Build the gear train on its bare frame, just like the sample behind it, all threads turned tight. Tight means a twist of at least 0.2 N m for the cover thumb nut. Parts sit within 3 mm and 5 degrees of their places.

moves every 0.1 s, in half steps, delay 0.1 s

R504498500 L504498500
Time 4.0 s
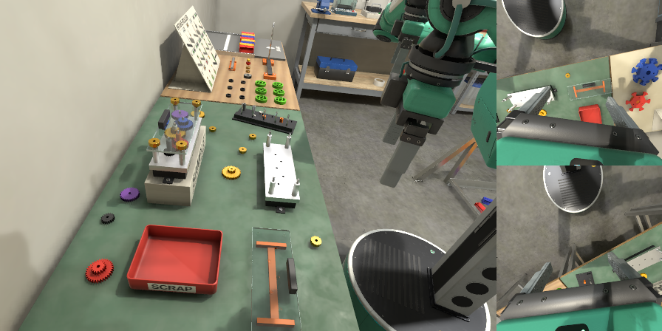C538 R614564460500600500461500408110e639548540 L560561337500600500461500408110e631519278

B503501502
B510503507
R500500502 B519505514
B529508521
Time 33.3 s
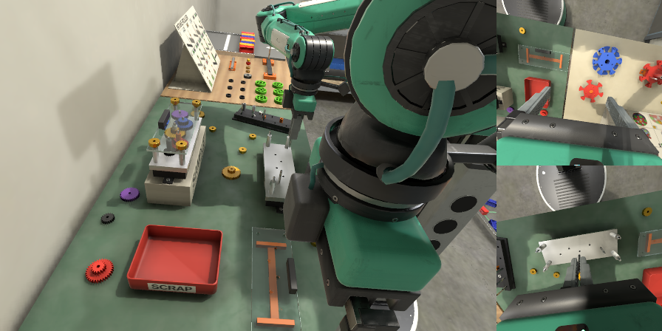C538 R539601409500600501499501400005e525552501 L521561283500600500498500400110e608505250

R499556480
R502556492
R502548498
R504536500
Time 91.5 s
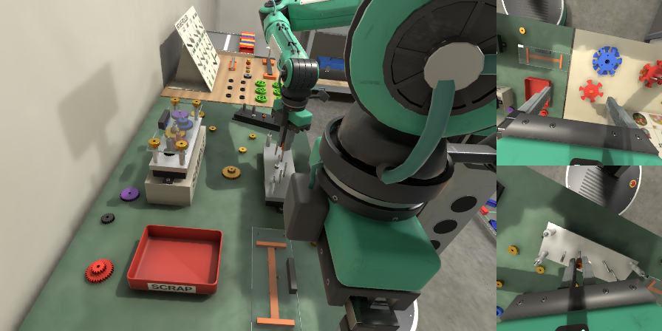C538 R537616421500600500556500417012e528549512 L521561283500600500498500400110e608506250

R502512502
R504512502
hold
hold
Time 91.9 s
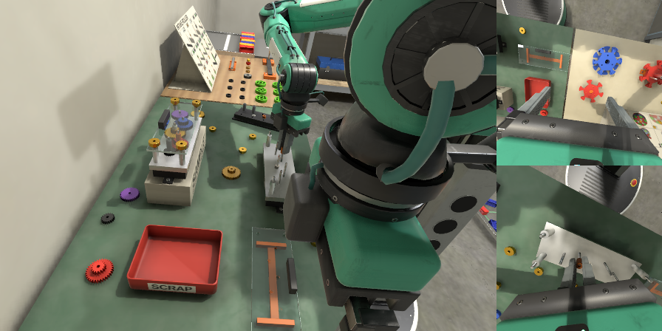C538 R537619420500600500555500417012e529550512 L521561283500600500498500400110e608506250

R502498502
hold
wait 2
R502504502
R502512502
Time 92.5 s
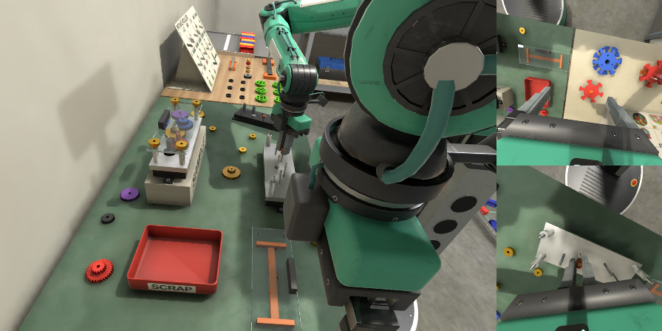C538 R537619420500600500556500417012e529551512 L521561283500600500498500400110e608506250

R502520504
R502524504
R502522502
R500518500
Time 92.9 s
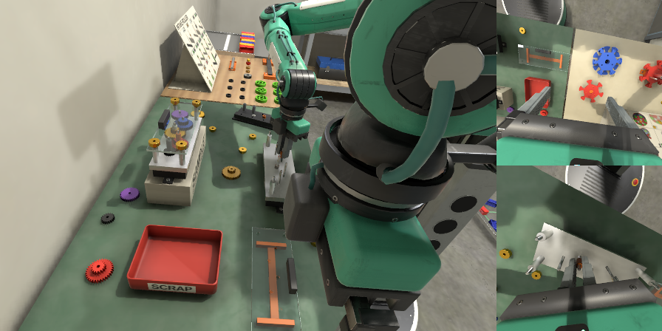C538 R537623421500600500556500417012e529553512 L521561283500600500498500400110e608506250

R500512500
R502508502
hold
hold
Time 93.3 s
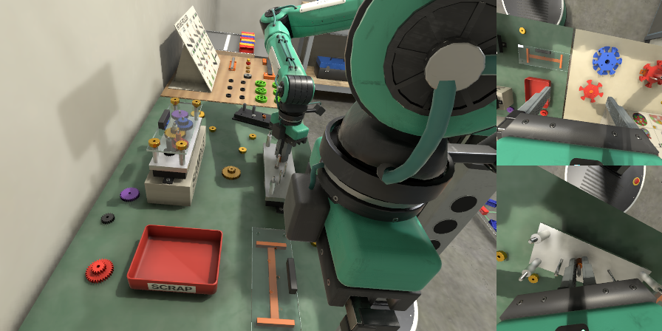C538 R537626420500600500556500417012e530555512 L521561283500600500498500400110e608506250

hold
hold
R500498502500500502515
R500498502500500500510
R502500502500500500500
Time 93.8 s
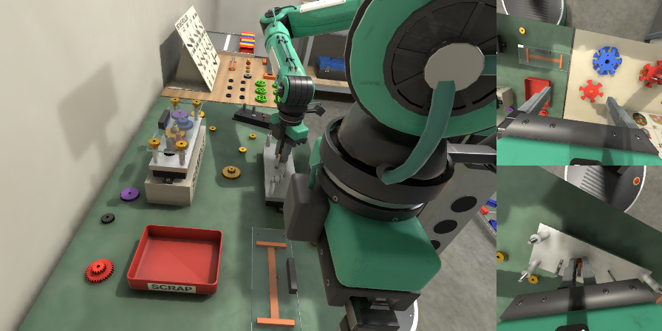C538 R537626420500600500556500417013e530555512 L521561283500600500498500400110e608506250

hold
hold
hold
R502482500
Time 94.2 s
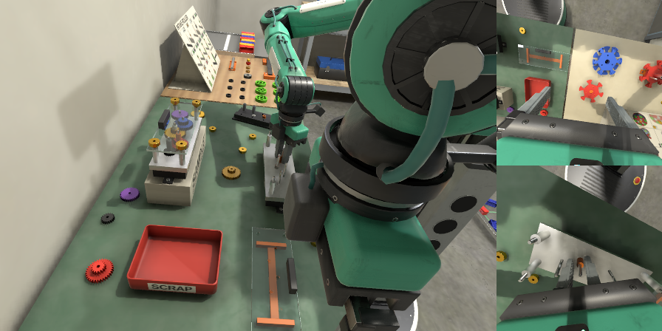C538 R537626421500600500555500417022e530555512 L521561283500600500498500400110e608506250

R502466500e490478496
R502448500
R500436502
R498428512500502500500
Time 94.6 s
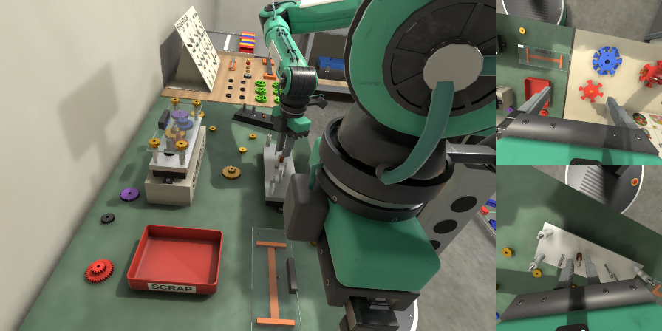C538 R537618420500600500555500417022e528551512 L521561283500600500498500400110e608506250

R495434526500504500500
R489456550500512500500
R486482572500522500504
R485498586502526500500e544484581
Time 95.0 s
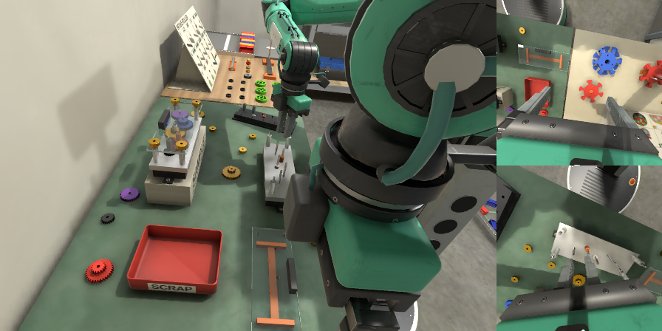C538 R535607428500600500550500413023e529544518 L521561283500600500498500400110e608506250

R483502591502526500497e550482581
R481502589500528500500e554484578
R483504587500528500500e558488574
R483502589500526500500e562486570
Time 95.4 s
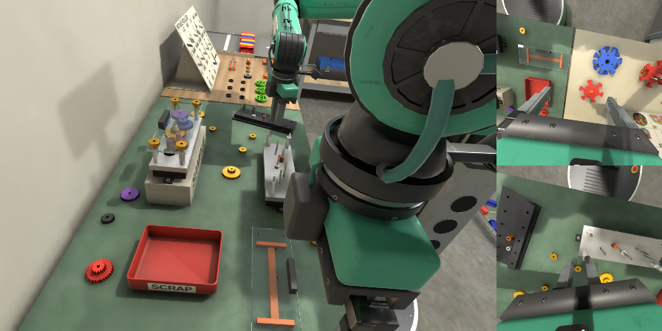C538 R531608446500600500531500405023e540541536 L521561283500600500498500400110e608506250

R485500592500526500500e566482568
R487502596500526500500
R485500596500526500505
R483500599502526500500
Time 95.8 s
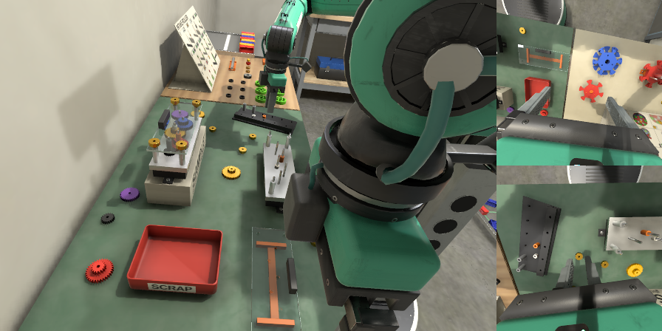C538 R527608466500600500513500401023e554537551 L521561283500600500498500400110e608506250

R483502599502526500497
R485506596500526500500
R487508590500526502500e561482532
R487506590502526502500e557480528
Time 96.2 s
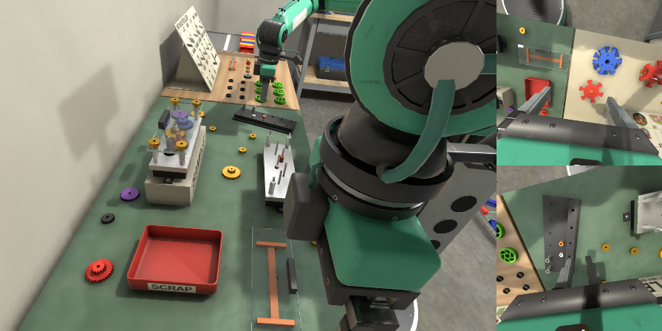C538 R523609486500600500493500400025e570534562 L521561283500600500498500400110e608506250

R485504592500526500500e555484524
R485512586500528500500e545490519
R484520574500526500500
R487536550502516500500
